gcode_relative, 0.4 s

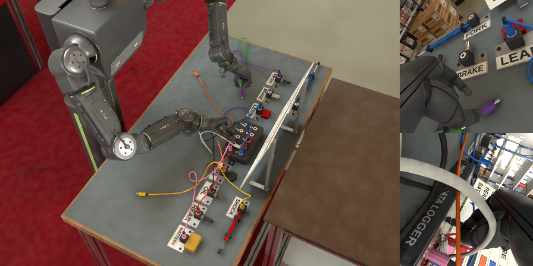R 503 60 63, 89 -18 -42, 19 98 0, 0, tips 12 35 105, 14 43 106, 6 37 56, -8 35 50, -18 34 45. L 423 338 51, 0 0 -100, -89 -46 0, 13, tips 13 -22 105, 13 -57 105, 5 -37 62, -9 -34 55, -17 -33 50. Base. Camera 900 -897 1381, -31 55 -78, 89 46 -3

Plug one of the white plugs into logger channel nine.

T1 G91 G1 X-0.1 Y-1.6 Z12.1 A2.0 B10.4 C-0.3 S0.0
T2 G91 G1 X0.0 Y0.0 Z0.0 A0.0 B0.0 C0.0 S12.7
